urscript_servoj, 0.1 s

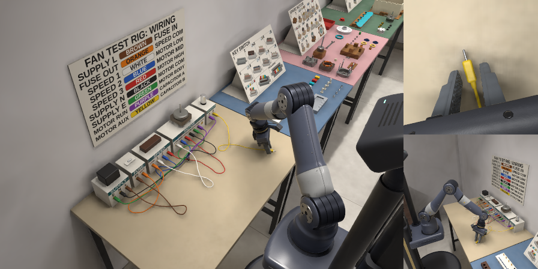R joints 33 50 80 -21 64 132, 399 -310 816, -34 -16 -93, -44 90 0, 26. Torso joints 448. Base. Camera -7 726 1906, 45 -58 -68, -79 -61 0
servoj([0.5837, 0.8654, 1.4008, -0.3701, 1.1084, 2.3084])
rq_move(195)
set_torso([0.448])
set_base([0.000, 0.000, 0.0000])

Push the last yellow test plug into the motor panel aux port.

servoj([0.5814, 0.8605, 1.4087, -0.3746, 1.1001, 2.3166])
rq_move(255)
